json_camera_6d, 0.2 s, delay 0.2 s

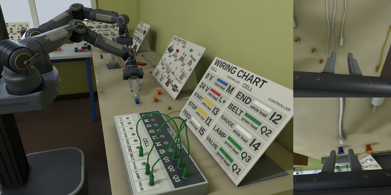R -60 -45 1145, 18 90 -40, 97 -10 21, 29. L -147 -283 1428, 1 91 42, -97 10 -20, 26. Base. Camera 1267, 0 -91 -42
{"right": {"position": [-0.060, -0.045, 1.145], "rotation": [-0.147, 0.430, 0.891, 0.973, -0.098, 0.208], "gripper": 0.029}, "left": {"position": [-0.147, -0.283, 1.428], "rotation": [0.227, 0.407, -0.885, -0.974, 0.102, -0.203], "gripper": 0.026}, "base": [0.000, 0.000, 0.000]}

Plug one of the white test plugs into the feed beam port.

{"right": {"position": [-0.060, -0.026, 1.160], "rotation": [-0.149, 0.433, 0.889, 0.973, -0.098, 0.211], "gripper": 0.024}, "left": {"position": [-0.147, -0.283, 1.428], "rotation": [0.227, 0.407, -0.885, -0.974, 0.102, -0.203], "gripper": 0.026}, "base": [0.000, 0.000, 0.000]}
